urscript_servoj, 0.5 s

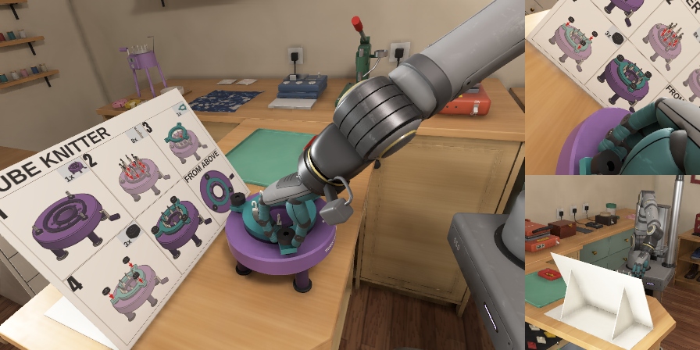R joints -32 6 -6 110 -39 43 70, 484 132 122, 1 0 -100, 94 -34 1, 21, tips 12 22 104, 18 55 106, 3 57 106. Torso joints 539. Base. Camera 419 448 425, 23 -82 -52, -97 -20 -11
servoj([-0.5501, 0.1061, -0.1015, 1.9253, -0.6780, 0.7437, 1.2282])
rq_move(188)
set_thumb([0.012, 0.022, 0.104])
set_index([0.018, 0.055, 0.106])
set_middle([0.003, 0.057, 0.106])
set_torso([0.539])
set_base([0.000, 0.000, 0.0000])

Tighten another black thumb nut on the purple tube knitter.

servoj([-0.5486, 0.1084, -0.1011, 1.9236, -0.6782, 0.7513, 1.2227])
rq_move(137)
set_thumb([0.013, 0.015, 0.104])
set_index([0.018, 0.066, 0.105])
set_middle([0.003, 0.064, 0.105])
